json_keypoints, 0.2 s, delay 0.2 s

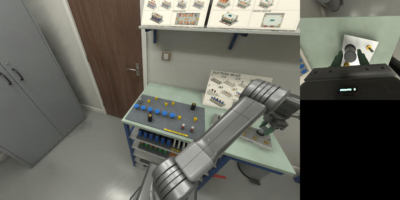R 569 -492 948, 0 0 -100, -100 -8 0, 46. Base. Camera -88 28 1533, 73 28 -63, 36 -93 0
{"arm": {"points": [568.8, -492.0, 1068.4, 601.9, -489.1, 948.4, 535.8, -494.4, 948.4]}, "base": [0.0, 0.0, 0.000]}

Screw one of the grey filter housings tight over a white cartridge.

{"arm": {"points": [568.7, -491.8, 1068.3, 587.2, -464.1, 948.3, 549.6, -518.8, 948.2]}, "base": [0.0, -0.1, 0.000]}
